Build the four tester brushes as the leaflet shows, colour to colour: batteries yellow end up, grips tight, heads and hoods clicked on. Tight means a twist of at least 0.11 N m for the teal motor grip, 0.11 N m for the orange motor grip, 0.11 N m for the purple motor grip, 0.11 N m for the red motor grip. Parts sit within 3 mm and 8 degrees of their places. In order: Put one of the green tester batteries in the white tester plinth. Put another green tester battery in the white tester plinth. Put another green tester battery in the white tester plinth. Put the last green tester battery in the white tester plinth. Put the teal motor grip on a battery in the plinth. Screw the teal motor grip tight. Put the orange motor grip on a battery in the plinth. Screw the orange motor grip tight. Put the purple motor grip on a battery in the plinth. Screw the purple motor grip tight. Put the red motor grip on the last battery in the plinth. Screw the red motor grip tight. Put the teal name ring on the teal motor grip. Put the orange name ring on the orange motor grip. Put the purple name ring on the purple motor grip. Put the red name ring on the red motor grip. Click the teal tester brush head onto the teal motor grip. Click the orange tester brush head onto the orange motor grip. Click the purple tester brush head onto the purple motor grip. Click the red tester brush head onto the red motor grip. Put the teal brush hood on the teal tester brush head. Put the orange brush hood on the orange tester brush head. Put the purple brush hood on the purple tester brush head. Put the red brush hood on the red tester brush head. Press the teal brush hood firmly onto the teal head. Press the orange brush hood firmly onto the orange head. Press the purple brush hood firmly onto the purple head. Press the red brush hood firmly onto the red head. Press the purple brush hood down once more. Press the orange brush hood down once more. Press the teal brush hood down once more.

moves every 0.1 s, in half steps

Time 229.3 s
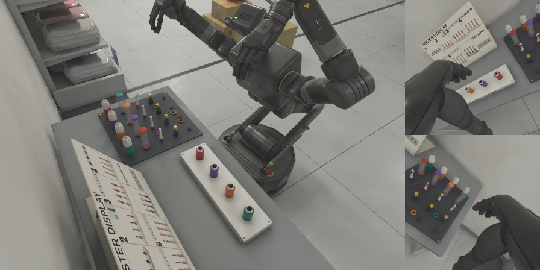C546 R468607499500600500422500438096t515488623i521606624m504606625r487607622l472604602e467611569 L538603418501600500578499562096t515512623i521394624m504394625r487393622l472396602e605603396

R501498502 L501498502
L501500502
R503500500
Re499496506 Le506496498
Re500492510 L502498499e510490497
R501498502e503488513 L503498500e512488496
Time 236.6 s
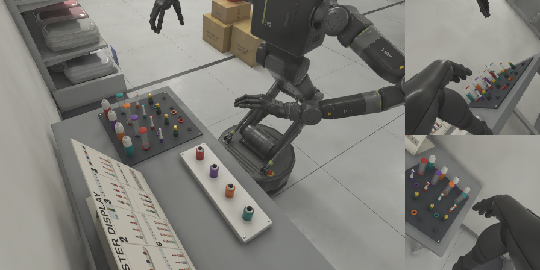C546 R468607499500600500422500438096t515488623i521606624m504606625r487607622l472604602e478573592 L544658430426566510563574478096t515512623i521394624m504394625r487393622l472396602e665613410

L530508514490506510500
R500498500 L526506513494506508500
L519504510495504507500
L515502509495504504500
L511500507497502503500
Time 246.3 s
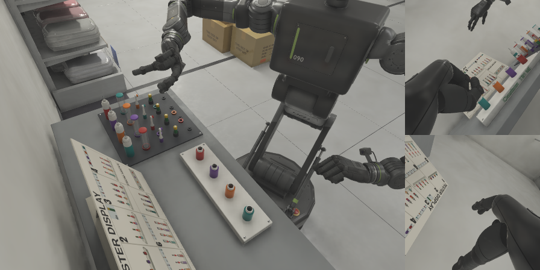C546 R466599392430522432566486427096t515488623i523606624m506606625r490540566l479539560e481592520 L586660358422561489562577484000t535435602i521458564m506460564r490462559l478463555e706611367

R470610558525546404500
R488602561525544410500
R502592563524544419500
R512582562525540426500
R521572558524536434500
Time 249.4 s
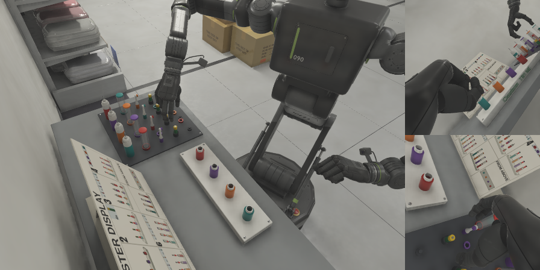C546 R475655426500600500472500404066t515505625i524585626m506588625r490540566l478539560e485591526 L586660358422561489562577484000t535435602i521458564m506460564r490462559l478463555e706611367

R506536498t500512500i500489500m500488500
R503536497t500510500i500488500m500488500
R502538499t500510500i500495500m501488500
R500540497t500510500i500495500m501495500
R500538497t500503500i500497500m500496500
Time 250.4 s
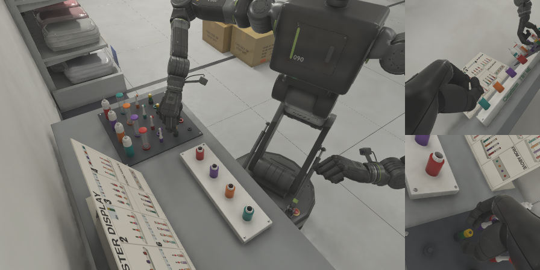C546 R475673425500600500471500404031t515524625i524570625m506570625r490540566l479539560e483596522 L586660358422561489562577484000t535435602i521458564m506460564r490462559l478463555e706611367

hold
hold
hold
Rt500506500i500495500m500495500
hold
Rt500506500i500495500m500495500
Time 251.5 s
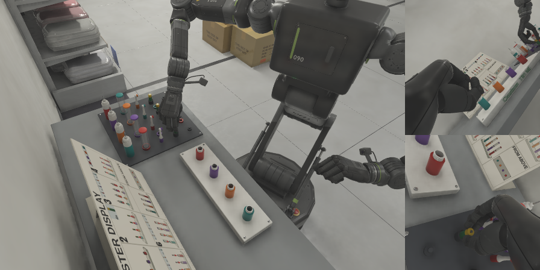C546 R475673425500600500472500404009t515535625i524559626m506558626r490540566l479539560e483596522 L586660358422561489562577484000t535435602i521458564m506460564r490462559l478463555e706611367

Rt500501500i500494500m500499500
Rt500505498i499498499m500498499
Rt501511496i499497498m500496497r500501498l500500498
Rt501516495i498496498m500494497r500500497
Rt501511496i499495498m500495498l500500497
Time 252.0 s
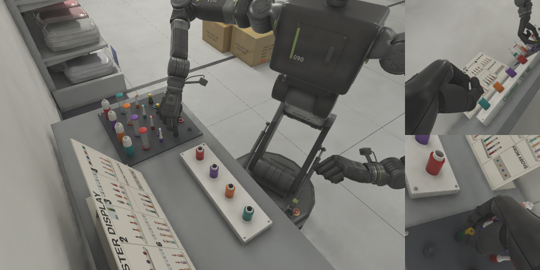C546 R475674425500600500472500404006t515537624i524558626m507558625r490540563l479539558e483596522 L586660358422561489562577484000t535435602i521458564m506460564r490462559l478463555e706611367

Ri499494498r500500497
Rr500500497l501500498
Rt501511497r500500497l501501498
Rm499494497r500500497l501501498
R500496497l500500498
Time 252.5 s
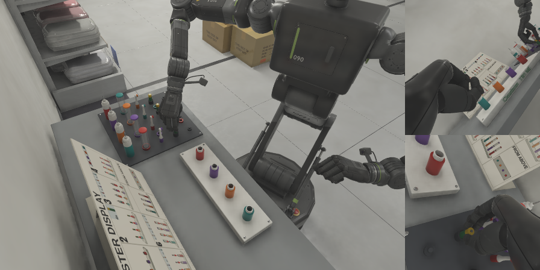C546 R475674425500600500472500404006t515537625i524558626m506557625r491540559l479540554e483596522 L586660358422561489562577484000t535435602i521458564m506460564r490462559l478463555e706611367

R502486499t501512496r499501498l500500498
R500472500i498493498r499501498l500500498
R497462500
R499454498r500501499l500501498
R500444497
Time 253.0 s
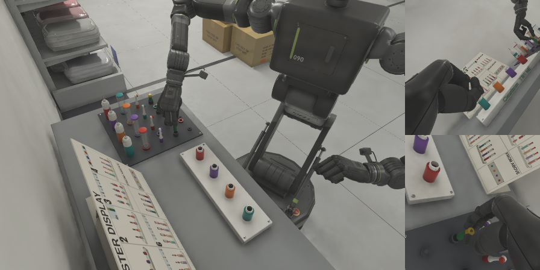C546 R475665425500600500472500404005t515537624i524558626m506557625r490541557l478541551e484594524 L586660358422561489562577484000t535435602i521458564m506460564r490462559l478463555e706611367

R505436496
R508432488r500501499
R518436478
R529446463
R535462451
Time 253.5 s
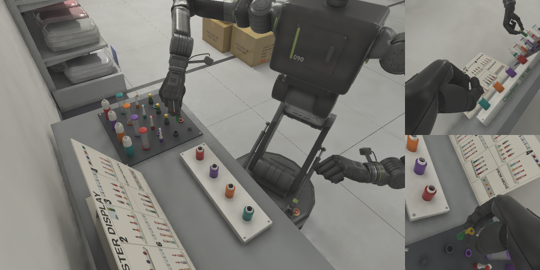C546 R480649420500600500471500404005t515537624i524558626m506557625r490542556l478541551e483593523 L586660359422561488562577484000t535435602i521458564m506460564r490462559l478463555e706611367

R540480442
R543494439e474526436
R545498438e474524431
R545500438
R543500439
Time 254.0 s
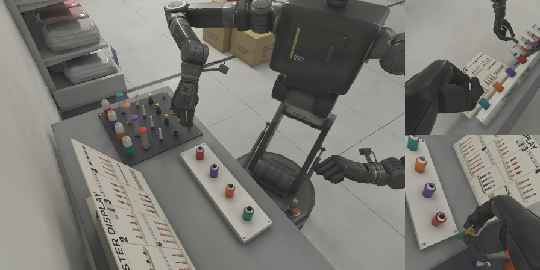C546 R492648404500600500472500404005t515537624i524558626m506557625r490542556l478541551e477600506 L586660358422561489562577484000t535435602i521458564m506460564r490462559l478463555e706611367

R540500444
R538506451
R531516462
R520524474
R510528487
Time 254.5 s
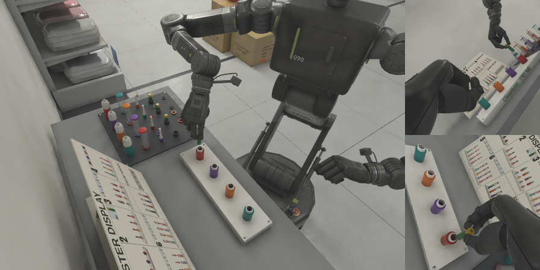C546 R500652394500600500471500404005t515537624i524558626m506557625r490542556l478541551e475606491 L586660358422561489562577484000t535435602i521458564m506460564r490462559l478463555e706611367

R503522497
R500514500
R498506501
hold
hold
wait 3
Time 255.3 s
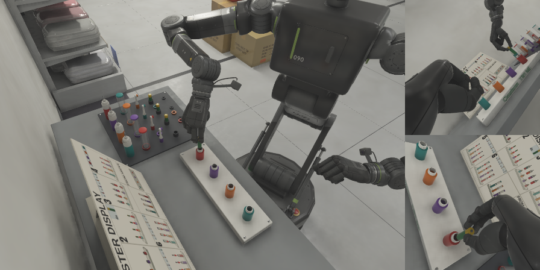C546 R500655393500600500472500404005t515537624i524558626m506557625r490542556l478541551e475608490 L586660358422561489562577484000t535435602i521458564m506460564r490462559l478463555e706611367

Rt500511496i498492497m500495498r499501500
R500498503
hold
hold
hold
R500502500497500500500
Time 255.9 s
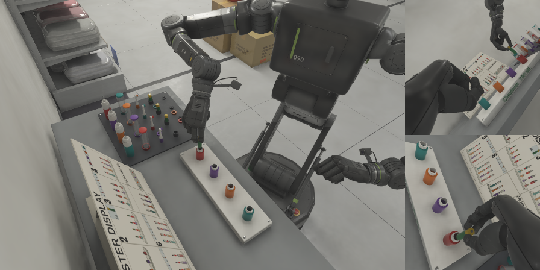C546 R500654394500600500472500404005t514537624i523557626m506557625r489543556l478541551e476608491 L586660358422561489562577484000t535435602i521458564m506460564r490462559l478463555e706611367

R501504502496500498500
R503506503495500497500
R501506502494500499500
hold
R500502500
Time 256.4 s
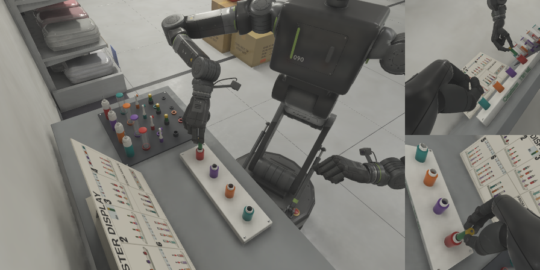C546 R500656394501600496472496404005t514537624i523557626m506557625r489543556l478541551e476609493 L586660358422561489562577484000t535435602i521458564m506460564r490462559l478463555e706611367

R500500500
hold
hold
R500502500
R500508500
R500514500
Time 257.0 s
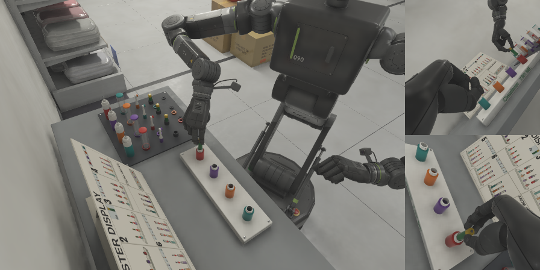C546 R500657394500600496472496404006t514537624i523557626m506557625r489543556l478541551e476609493 L586660358422561489562577484000t535435602i521458564m506460564r490462559l478463555e706611367

R498516501
R500518500
R500518500
R500518500
R500518500
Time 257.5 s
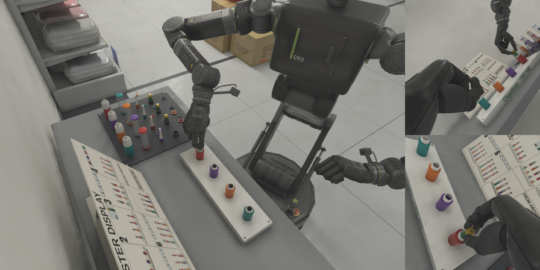C546 R500662394500600496472496404006t514537624i523557626m506557625r489543556l478541551e477611493 L586660358422561489562577484000t535435602i521458564m506460564r490462559l478463555e706611367

R500514500t502512496i499492497
R500512500
R501510502
R501510502t502513496
Ri498492497
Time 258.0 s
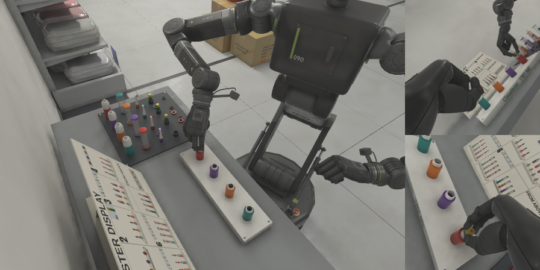C546 R500665394500600496472496404005t514537624i524557625m506557625r489543556l478541551e477612493 L586660358422561489562577484000t535435602i521458564m506460564r490462559l478463555e706611367

Rm500494498
hold
hold
Rt501507498i499496498m500497499
Rt500501500i501500500m500500499
Rt500499500i500501500m500501500
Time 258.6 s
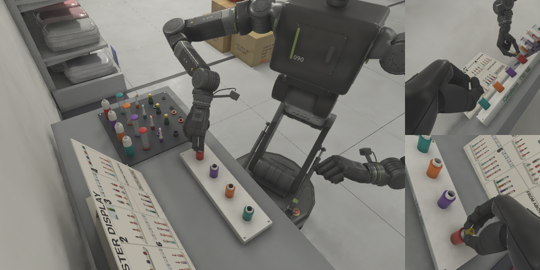C546 R500665394500600496472496404006t514536625i524558625m506558625r489543556l478541551e477613493 L586660358422561489562577484000t535435602i521458564m506460564r490462559l478463555e706611367

Rt500499500i500502500m500502500
Rt500498500i499502500m500502500
Rt500497500i500503500m500503500
Rt501492500i500508500m500509500r500499502l500500502
Rt501492500m500511500r500498506l500499503
